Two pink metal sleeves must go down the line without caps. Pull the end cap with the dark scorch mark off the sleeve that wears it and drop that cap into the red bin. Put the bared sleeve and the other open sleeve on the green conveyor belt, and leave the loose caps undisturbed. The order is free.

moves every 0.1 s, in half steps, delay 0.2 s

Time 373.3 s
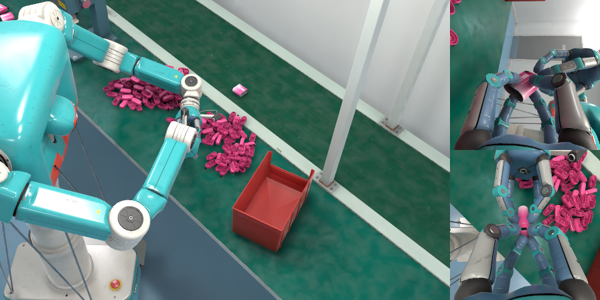C550 R484812508504585552569535437020t500481623i516500623m500514623r491500622e454765414 L485817517496516401569429486020t500517621i519500623m500484622r484500622e419799595

Rt500498500i504500500r494500500
Ri498500500
R499492498r501500500
R498484493i497500500
R499478489
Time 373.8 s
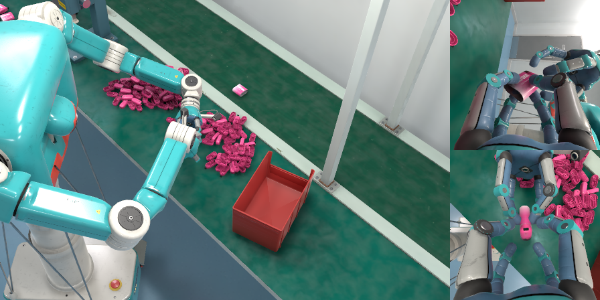C550 R484813508504585552569535437042t500472623i530500623m500527623r472500623e454766414 L485817517496516401569429486020t500517621i519500623m500484622r484500622e419799595

R499478489
R497478489
R497478489e505484489
R498482491
hold
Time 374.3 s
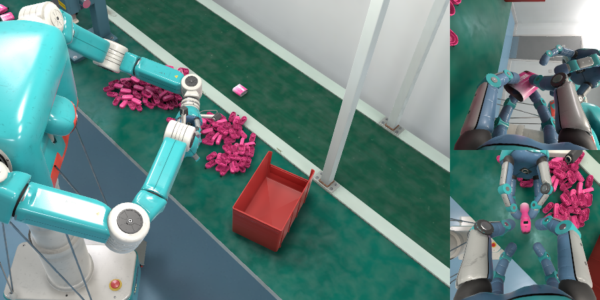C550 R483808505504585552569535437042t500472623i528500623m500527623r472500623e454764411 L485817517496516401569429486020t500517621i519500623m500484622r484500622e419799595

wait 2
Rt500508500i493500500m500492500r508500500
Rt500512500i489500500m500488500r512500500
Rt500512500i489500500m500488500r512500500
Rt500505500i489500500m500495500r506500500
Rt500505500i495500500m500494500r506500500
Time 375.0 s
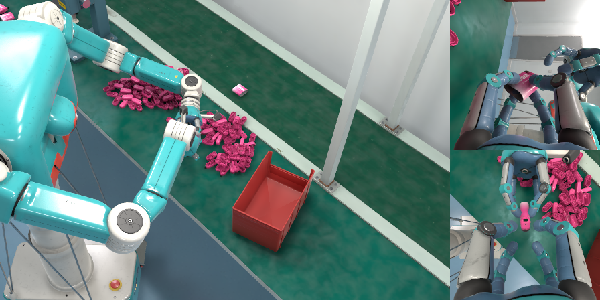C550 R484807504504585552569535437031t500478623i523500623m500522623r477500623e455762410 L485817517496516401569429486020t500517621i519500623m500484622r484500622e419799595

Ri495500500
Rt500508497i491500495m500488495r512500495
Rt500501500i498500500m500498500r502500500
R499496498497500497500
R502498492491498489500m500504502r496500502
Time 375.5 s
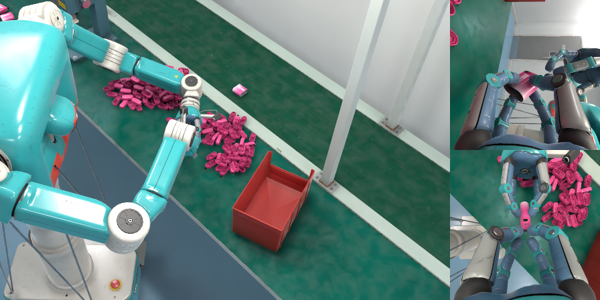C550 R484807504504585552569535437011t500488623i512500622m500512623r488500623e455762410 L485817517496516401569429486020t500517621i519500623m500484622r484500622e419799595

R506500487484494483500
R509502484481494478500
R509504482478494475500
R509504482474492472500
R510506486474492472500
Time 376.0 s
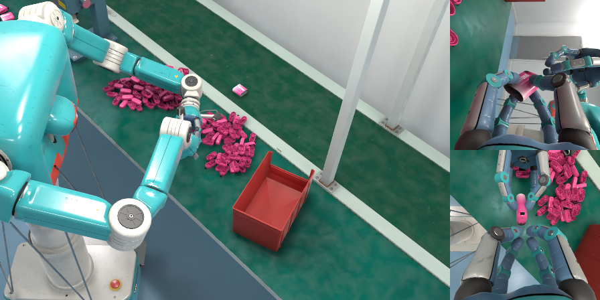C550 R485808502512589543575521437012t500487623i512500623m500513623r487500623e456759410 L485817517496516401569429486020t500517621i519500623m500484622r484500622e419799595

R509508488476492473500
R508510492476492473500
R507512496474492472500
R508516500474492472500
R510518503476492473500 Lt500475483i462500468r535500470
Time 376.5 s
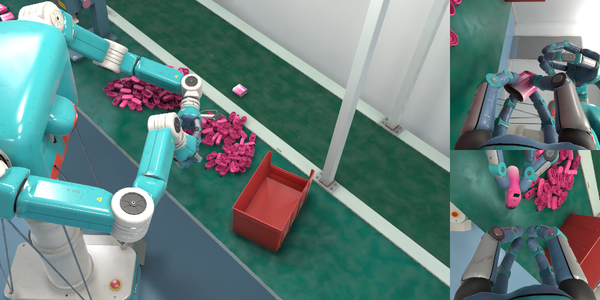C550 R489811497533591524580486442012t500487623i512500623m500513623r487500623e458754414 L485817517496516401569429486020t500517621i519500623m500484622r484500622e419799595

R509520505476492475500
R509520506476492475500e499496543
R507516506481494478500e498498537
R503510503486496484500e498498529
R502506501491498489500e498502516
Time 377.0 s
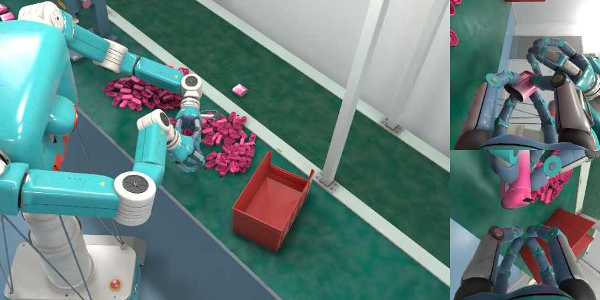C550 R492817498554584506577453456012t500487623i512500623m500513623r487500623e458753425 L485817517496516401569429486020t500517621i520500623m500484622r484500622e419799595

hold
R498498501
hold
hold
R498492493507498504500
R500486485514498510500
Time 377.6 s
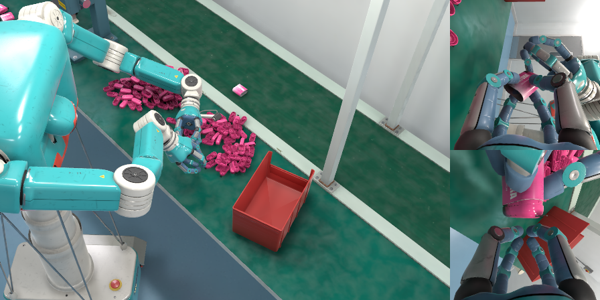C550 R493819498561579501573444461012t500487623i512500623m500513623r487500623e458753429 L485817517496516401569429486020t500517621i520500623m500484622r484500622e419799595

R501484482521500516500
R498484485528498520500t500496500i504500500m500504500r496500500
R494486490530498520500t500488500i513500500m500512500r488500500
R493488494530498520500t500487500i514500500m500513500r487500500e495506449
R492490500532498521500t500490500e493508450
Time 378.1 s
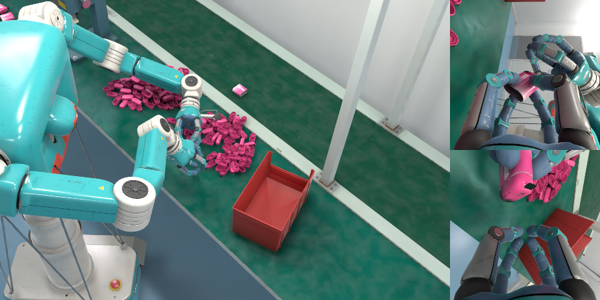C550 R493816495552584515579459454014t500487623i513500623m500513623r487500623e458753418 L485817517496516401569429486020t500517621i520500623m500484622r484500622e419799595

R491490502532500521500m500506500r494500500
R491492502530500520500
R491492504530498520500
R491492504530498520500
R493494504532498521500
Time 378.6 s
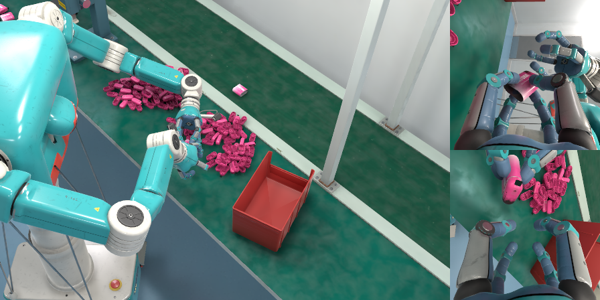C550 R491815496535585540584490447039t500473623i526500623m500526623r474500623e456757405 L485817517496516401569429486020t500517621i520500623m500484622r484500622e419799595

R492494506532498521500
R490494506530498520500
R490494506530498520500
R490494506532498521500
R490494506532498521500
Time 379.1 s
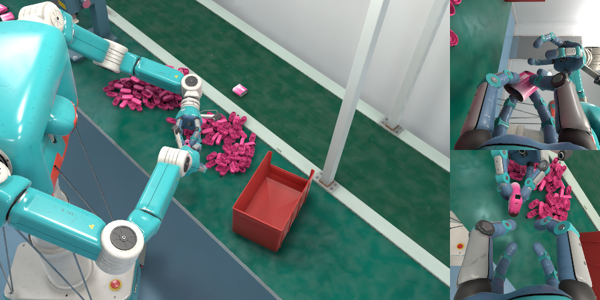C550 R488814498518575564584522451040t500473623i527500623m500527623r473500623e452763397 L485817517496516401569429486020t500517621i520500623m500484622r484500622e419799595

R490496508530500520500
R491498512528498520500
R490498514526498517500
R492500514521500514500
R493500517516500510500
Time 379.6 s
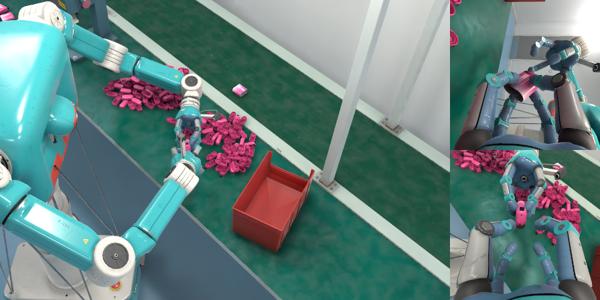C550 R485813500503556583577551462040t500473623i527500623m500527623r473500623e446774395 L485817517496516401569429486020t500517621i520500623m500484622r484500622e419799595

R496502522509500506500
R498506524e502506521
R500508525e507500521
R498506522e505502520
R498502514e501502513
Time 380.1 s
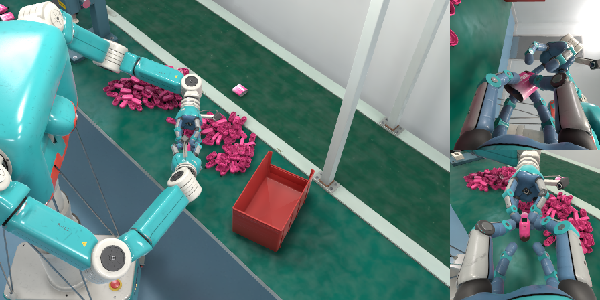C550 R484814506499545589572562469040t500473623i527500623m500527623r473500623e443781400 L485817517496516401569429486020t500517621i520500623m500484622r484500622e419799595

Re501500504
hold
hold
Rt500505500i496500500m500496500r505500500
Ri495500500m500495500
Rt500505500m500495500r505500500
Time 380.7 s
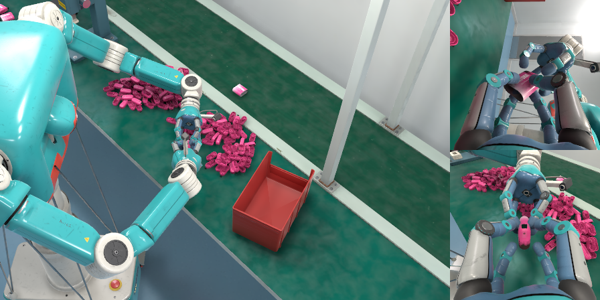C550 R484815509499546589572562469040t500473623i527500623m500527623r473500623e444781403 L485817517496516401569429486020t500517621i520500623m500484622r484500622e419799595

Rt500505500i495500500m500495500r506500500
Rt500505500i495500500m500495500r506500500
Rt500505500i495500500m500495500r501500500
Rt500500499i495500500m500499500r500500499
Rt500502499i499500500m500498499r503500499
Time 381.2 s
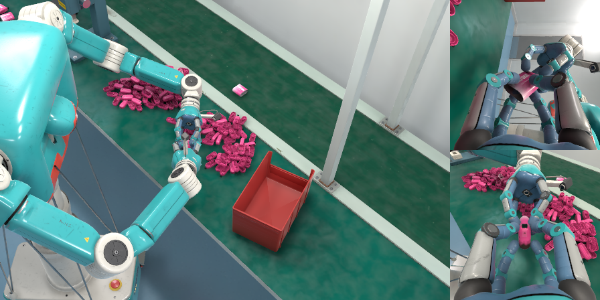C550 R484815509499546589572562469027t500480623i521500623m500521623r479500624e444781403 L485817517496516401569429486020t500517621i520500623m500484622r484500622e419799595

Rt500513494i484500492m500482491r521500491
Rt500524487i471500480m500469480r534500479
Rt500527483i466500474m500464474r537500473
Rt500521487i472500481m500470480r531500479
Rt500520488i473500483
hold
Rt500521487i472500481m500468478r532500478
Rt500525483i467500474m500464472r537500471 Lt500480489i468500478m501530479r529500480
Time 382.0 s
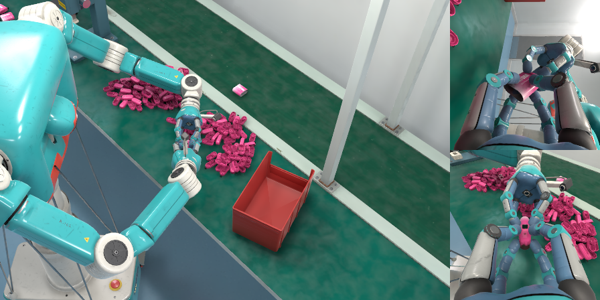C550 R484815509499545589572562469020t500484622i516500622m500518623r482500623e443781403 L485817517496516401569429486020t500517621i520500623m500484622r484500622e419799595

Rt500527481i464500471m500461468r539500467 Lt500493497i488500495m500512495r511500495
Lt500501500i501500500m500499500r499500500
Ri465500471 Lt500502500i502500500m500498500r498500500
Lt500503500i504500500m500497500r496500500
Rt500525483i468500475m499464471r537500471 Lt500504500i504500500m500497500r496500500
Rt500519489i474500484m499470480r531500480 Lt500507500i505500499m500493499r492500500
Rm499470480 Lt500507501m500494500r493500501
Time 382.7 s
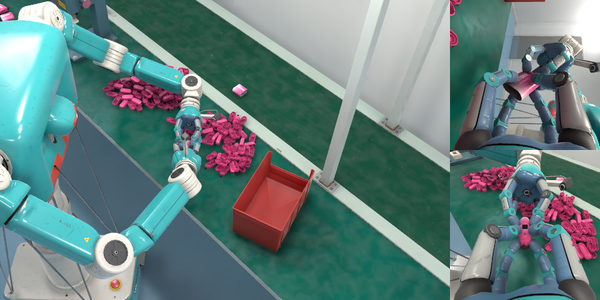C550 R484815509499546589572562469020t500484622i515500622m500518623r482500623e443781403 L485817517496516401569429486027t500521622i523500623m500480623r481500622e419799595

Ri474500483m499470480r531500479 Lt500503501
Rm499470479 Li501500500
hold
Rm499470479 Lm500499500r499500500
Rm499470480 L499496502
L500492516
L500490531
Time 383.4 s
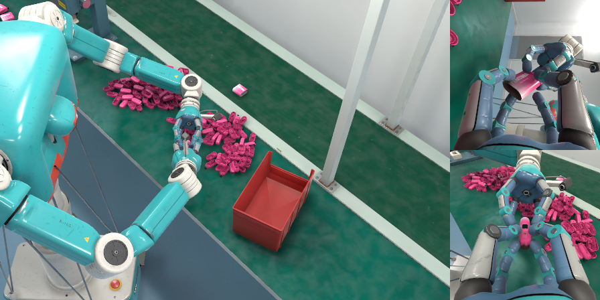C550 R484815509499546589572562469020t500484622i516500622m500518623r482500623e444781403 L485817517496516401569429486039t500526623i527500623m500474623r474500623e419799595

L500488537
L500486539
Rm499470479 L500478539
Rm499470479r531501479 L501468544
Rm499470479r531501479 L500452552
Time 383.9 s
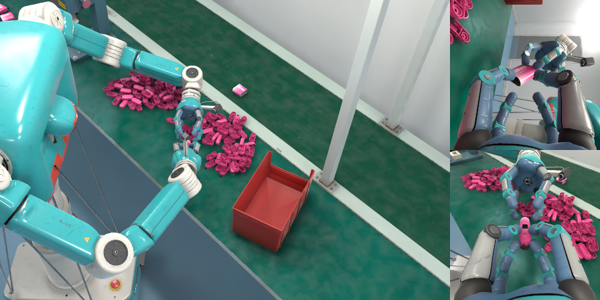C550 R484815509499546589572562469020t500484622i516500622m500518623r482500623e444781403 L485815525496516401569429486039t500526623i527500623m500473623r473500623e418797599

Rm499470479r531501479 L500438560
Ri474501482m498470479r531501479 L500434560
Ri474501482m498470479r531501479 L502438554
Ri474501482m498470479r531501479 L501450542
Ri474501483m498470480r531501479 L500462531
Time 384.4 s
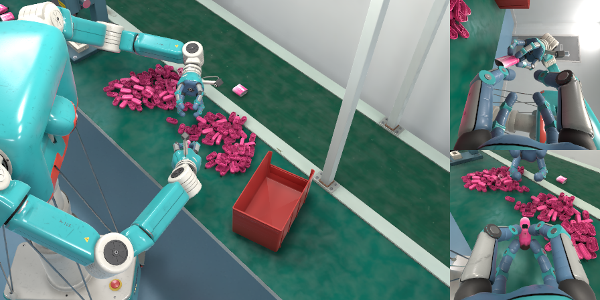C550 R484815509499546589572562469020t500484622i516500622m500518623r482500623e444781403 L486802539496516401569429486039t500526623i527500623m500473623r473500623e417790609

Ri474501483m498470480r531501479 L500478516
Ri474501483m498470480r531501479
Ri474501483m498470480r531501479
R498496499i474501483m498470480r531501479
R498496499500498500500i474501483m498470480r531501479
R499494498495494497500i474501483m498470480r531501479
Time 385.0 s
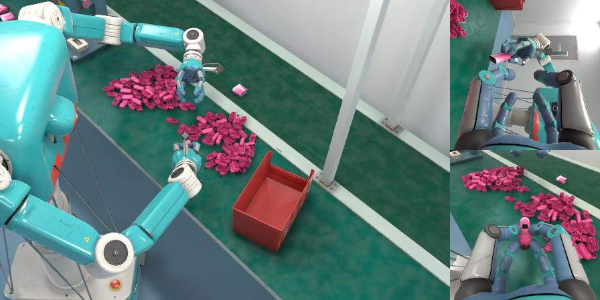C550 R484815509499546589572562469020t500484622i516500622m500518623r482500623e444781403 L486794546496516401569429486039t500526623i527500623m500473623r473500623e417786613

R501492496487490494500i474501483m498470480r531501479
R502490494479486492500i474501483m498470480r531501479
R502490494473484491500i474501483m498470480r531501479
R502488492472482488500i474501483m498470479r531501479
R502488492470480488500i474501483m498470479r531501479
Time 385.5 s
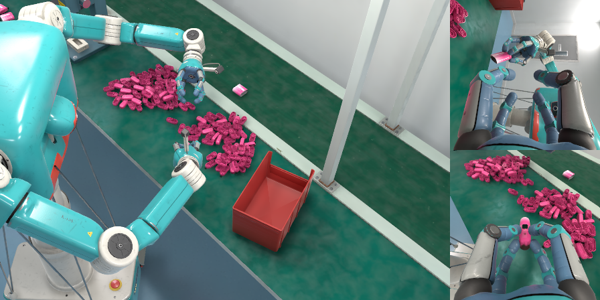C550 R485815508494556583578555469020t500484622i516500622m500518623r482500623e447777404 L486794546496516401569429486039t500526623i527500623m500473623r473500623e417786613

R502488492470480490500i474501483m498470479r531501479
R500488492470478490500i474501483m498470479r531501479
R500490492472478488500i474501483m498470479r531501479
R502490492474478489500i474501483m498470479r531501479
R502490494475476487500t499519489i474501483m497470479r531501479
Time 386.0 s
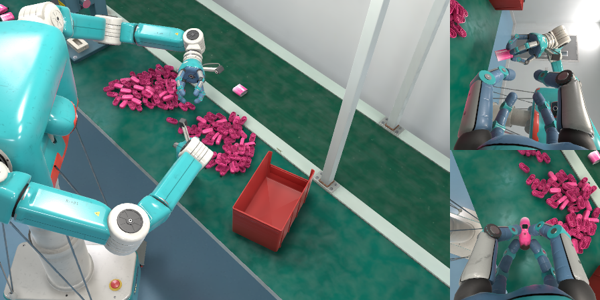C550 R485813505487577562588537472020t500484622i516500622m500518623r482500623e454763410 L486794546496516401569429486039t500526623i527500623m500473623r473500623e417786613

R502492492476474487500t499519489i474501483m497470479r531501479
R502494492478472488500t499519489i474501483m497470479r531501479
R502496492480470488500t499519489i474501483m497470479r531501479
R502498494482470489500t499519489i474501483m497470479r531501479e505476535
R502498492484468490500t499519489i474501483m497470479r531501479
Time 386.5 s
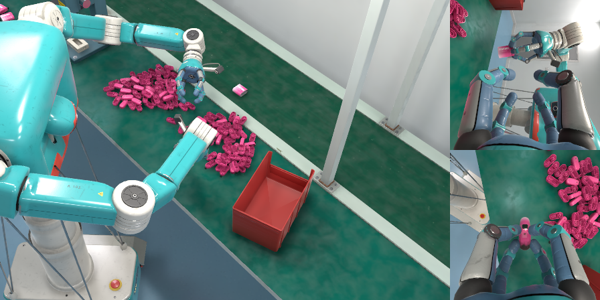C550 R486812502484590540597522489020t500484622i516500622m500518623r482500623e458754419 L486794546496516401569429486039t500526623i527500623m500473623r473500623e417786613

R502498492486468490500t499519489i474501483m497470479r531501479
R502500492488466491500t499519489i474501483m497470479r531501479
R502500494490466491500t499519489i474502483m497469479r531501479
R502502494490466491500t499519489i474502483m497469479r531501478
R502504494492464492500t499519489i474502483m497469479r531501478
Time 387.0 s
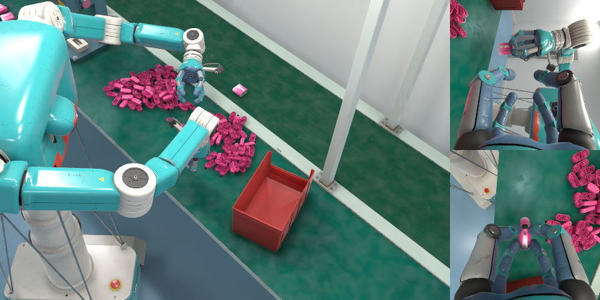C550 R487813499483596522598513517020t500484622i516500622m500518623r482500623e458750427 L486794546496516401569429486039t500526623i527500623m500473623r473500623e417786613

R504504493494464492500t499519489i474502483m497469479r531501478
R502504494493464494500t499519489i474502484m497469479r531502479
R502504494493464494500t499519489i475502484m497469479r531502479
R502504494495464495500t499519489i475502484m497469479r532502479
R502506494495464495500t499519489i474502483m497469478r532502478e497494512
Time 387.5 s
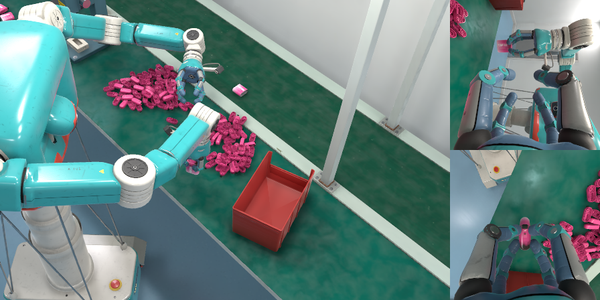C550 R488815497484598509587509548020t500484622i516500622m500518623r482500623e458749432 L486794546496516401569429486039t500526623i527500623m500473623r473500623e417786613

R502506492495464495500t499519489i474502483m497469478r532502478
R502506494497464495500t499519489i474502483m497469478r532502478
R502508494497464495500t499519489i475502483m497469478r532502478
R502508494497464495500t499519489i475502483m497469478r532502478
R501508496499464498500t499519489i475502483m497469478r532502478
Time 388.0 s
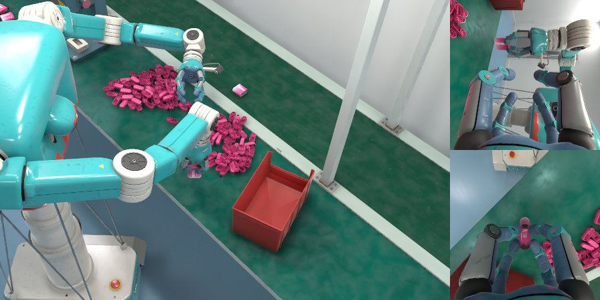C550 R489818496487599501565508575020t500484622i516500622m500518623r482500623e457748436 L486794546496516401569429486039t500526623i527500623m500473623r473500623e417786613

R501508496499464498500t499519489i475502484m497469478r532502478
R502508494499462498500t499519489i475502484m497469478r532502478
R502508494499462498500t499519489i475502484m497469478r532502478
R501510496501464498500t499519489i475502484m497469478r532502478
R501510496500464500500t499519489i475502484m497469478r532502478
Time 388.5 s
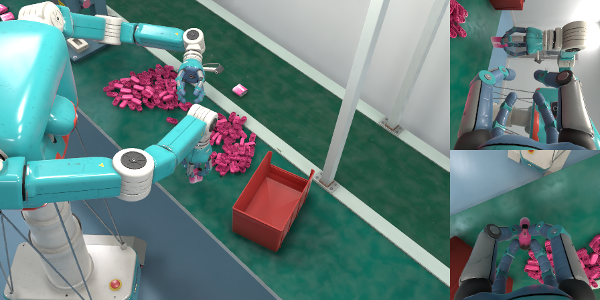C550 R490821494491599495535508593020t500484622i516500622m500518623r482500623e457750438 L486794546496516401569429486039t500526623i527500623m500473623r473500623e417786613

R502510494500464500500t499519489i475502484m497469478r532502478e499500504
R502510494500464500500t499519489i475502484m497469478r532502478
R502510494500464500500t499519489i475502484m497469478r532502478
R499510496500462500500t499519489i475502484m497469478r532502477
R499510496501464498500t499519489i475502484m497469478r532502477
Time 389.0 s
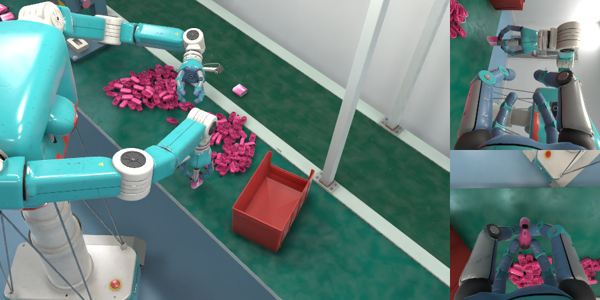C550 R491825492493599493501508600020t500484622i516500622m500518623r482500623e456751439 L486794546496516401569429486039t500526623i527500623m500473623r473500623e417786613

R501510496501468498500t499518489i475502484m497469478r532502477
R501506496500474500500t499518489i475502484m497469478r532502477
R499502498498482499500t499518489i475502484m496469478r532502477
R498500499498490499500t499518489i475502484m496469478r532502477
Rt499518490i475502485m496469478r532502478
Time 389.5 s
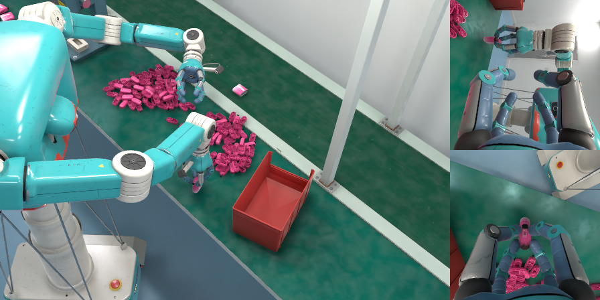C550 R492828491495599491472507596020t500484622i516500622m500518623r482500623e456753439 L486794546496516401569429486039t500526623i527500623m500473623r473500623e417786613

Rt499518490i475502485m496469478r532502478
Rt499518490i475502484m496469478r532502477
Rt499518490i475502484m496469478r532502477
R500500500t499518490i475502484m496469478r532502477
R500504500t499518489i475502484m496469477r532502477
R498506499t499518489i475502484m496469477r532502477
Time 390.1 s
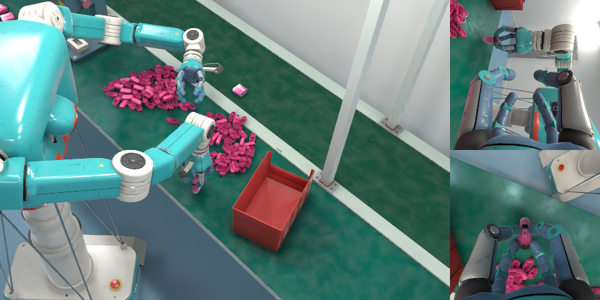C550 R492829491496599490469508595020t500484622i516500622m500518623r482500623e456753439 L486794546496516401569429486039t500526623i527500623m500473623r473500623e417786613

R498506499t499518490i475502484m496469478r532502477
Rt499518490i475502484m496469478r533502477
Rt499518490i475502484m496469478r533502477
Rt499518490i475502484m496469478r533502477
Rt499518490i475502485m496469478r533502477
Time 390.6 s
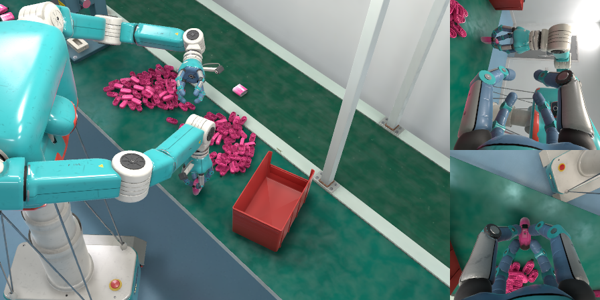C550 R492831491496599490469508595020t500484622i516500622m500518623r482500623e455754440 L486794546496516401569429486039t500526623i527500623m500473623r473500623e417786613

Rt499518490i475502485m496469478r533502477
R498498499t499518490i475502485m496469478r533502477
R498500499t499518490i475502485m496469478r533502477
Rt499518490i475502485m496468478r533502477
Rt499518490i475502485m496468478r533502477
Rt499518489i475502484m496468477r533502476
Rt499518489i475502484m496468477r533502476
Rt499518490i476502485m496468478r533502477
R500498500t499518490i476502485m496468478r533502477
R500500500t499518490i476502485m496468478r533502477
R498500501t499518489i476502484m496468477r533502476
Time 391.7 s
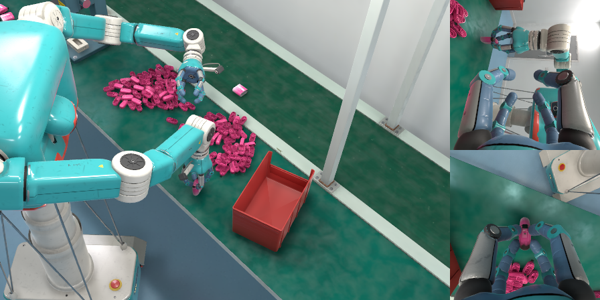C550 R492831491496599490469508595020t500484622i516500622m500518623r482500623e455755440 L486794546496516401569429486039t500526623i527500623m500473623r473500623e417786613

Rt499519488i474502482m496467475r534502474
Rt499522486i471502479m496464471r537502470
Rt499525484i468502476m497461467r540502466
Rt499520488i473502482m498467476r534502475
Rt500507497i490501495m499487494r513501494
Rt500499500i501500500m500501500r499500500
Rt500498500i502500500m500502500r498500500
Rt500497500i503500500m500503500r497500500
Rt500496500i503500500m500503500r497500500
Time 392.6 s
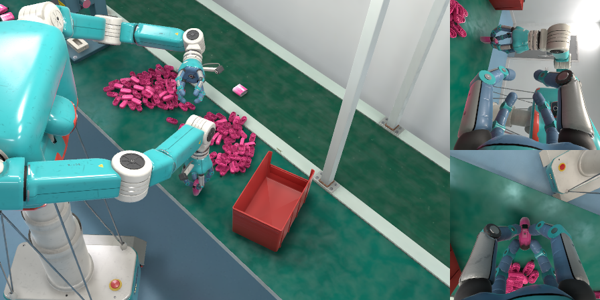C550 R492832491496599490469508595023t500483623i517500622m500519623r481500623e455755440 L486794546496516401569429486039t500526623i527500623m500473623r473500623e417786613

R498498499t500491500i509500501m500508500r492500500
Rm500508500
Rm500505500r495500499
Rr498500500
hold
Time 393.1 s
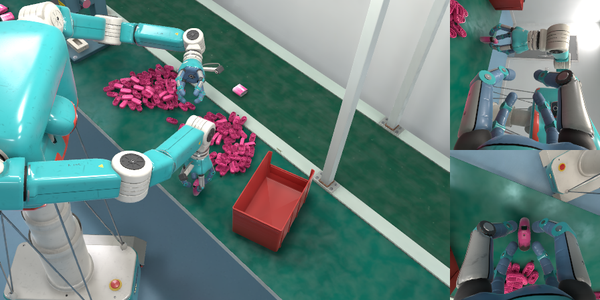C550 R492832491496599490469508595038t500474623i524500623m500526623r474500623e455755440 L486794546496516401569429486039t500526623i527500623m500473623r473500623e417786613

Ri501500500
R498494499r501500500
R498486499
R498478499
R498474499
R498472499
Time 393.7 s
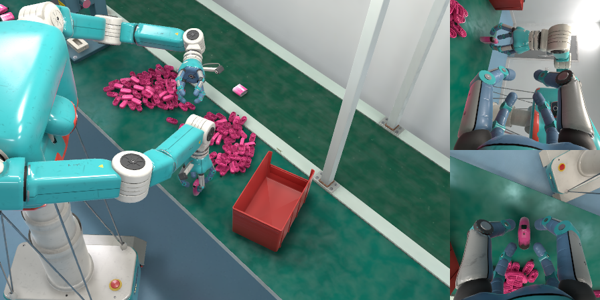C550 R492831491496599490469508595042t500472623i528500623m500528623r472500623e455755440 L486794546496516401569429486039t500526623i527500623m500473623r473500623e417786613

R500472500
R500476500e503482495
R498484499e503486497
hold
hold
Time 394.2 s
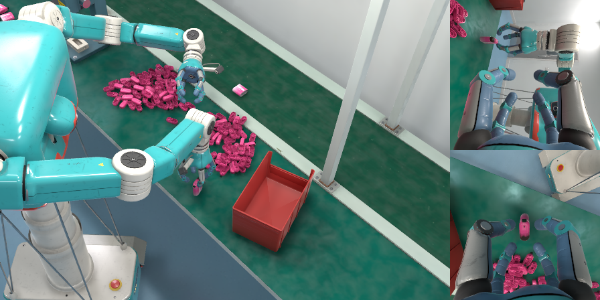C550 R492825491496599490469508595042t500472623i528500623m500528623r472500623e456751438 L486794546496516401569429486039t500526623i527500623m500473623r473500623e417786613

hold
Rt500504500i495500500m500495500r505500500
hold
Rt500504500i495500500m500495500r505500500
Rt500504501i495500500m500495500r506500500
Rt500504501i495500500m500495500r506500500
Rt500504500i495500500m500495500r506500500
